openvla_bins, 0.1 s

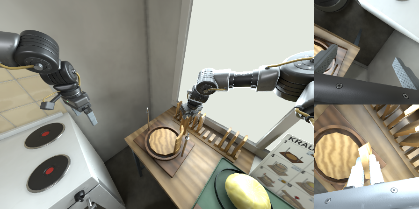R 178 77 645, -8 60 79, 95 -19 24, 12. L -325 59 477, 0 79 62, -87 -31 39, 110. Base. Camera 683, 0 -79 -62

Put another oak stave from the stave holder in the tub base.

123 131 128 128 128 128 0 128 128 128 128 128 128 255 128 128 128
